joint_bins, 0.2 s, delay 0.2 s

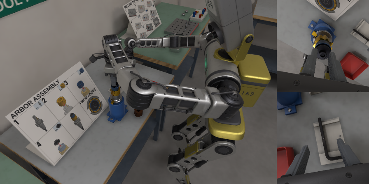R joints 57 36 -53 79 -99 77 -43, 544 -146 884, 13 48 -87, 96 -26 0, 60. L joints 102 20 -92 75 -79 95 60, 509 77 1038, 0 0 -100, 8 -100 0, 24. Torso joints 403. Base. Camera 241 727 1642, 16 -70 -70, -97 -23 1

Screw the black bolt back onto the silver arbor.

128 128 128 128 128 128 128 138 130 127 125 126 132 127 210 56 128 128 128 128
